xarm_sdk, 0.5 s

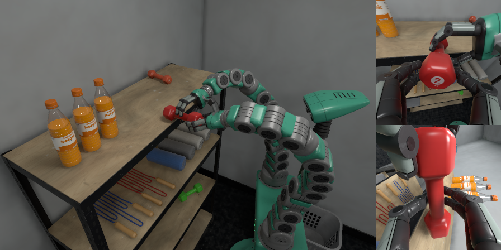R 556 218 1544, 48 80 -35, 29 24 93, 20, tips 0 -23 146, 12 13 145, -12 15 145. L 491 246 1545, 81 -39 -44, -44 -90 -1, 55, tips 0 36 145, 12 -39 146, -12 -32 147. Camera 324 1015 2061, 21 -80 -56, -97 -25 0
right.set_servo_cartesian([556.2, 218.5, 1543.8, 110.9, -6.7, 146.3])
right.set_gripper_position(132)
right.move_thumb(0.0, -22.7, 146.0)
right.move_index(11.5, 13.2, 145.5)
right.move_middle(-11.5, 14.7, 144.9)
left.set_servo_cartesian([490.9, 245.6, 1545.4, -179.3, -64.2, -26.5])
left.set_gripper_position(370)
left.move_thumb(0.0, 36.5, 145.0)
left.move_index(11.5, -39.3, 146.3)
left.move_middle(-11.5, -31.8, 146.7)

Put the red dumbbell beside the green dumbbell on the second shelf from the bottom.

right.set_servo_cartesian([552.2, 218.0, 1553.0, 110.5, -6.0, 146.3])
right.set_gripper_position(29)
right.move_thumb(0.0, 9.9, 130.3)
right.move_index(11.5, -3.6, 137.3)
right.move_middle(-11.5, -2.4, 136.9)
left.set_servo_cartesian([468.2, 257.3, 1544.8, -179.8, -64.2, -25.9])
left.set_gripper_position(595)
left.move_thumb(0.0, 53.8, 145.2)
left.move_index(11.5, -51.8, 146.3)
left.move_middle(-11.5, -50.4, 146.7)
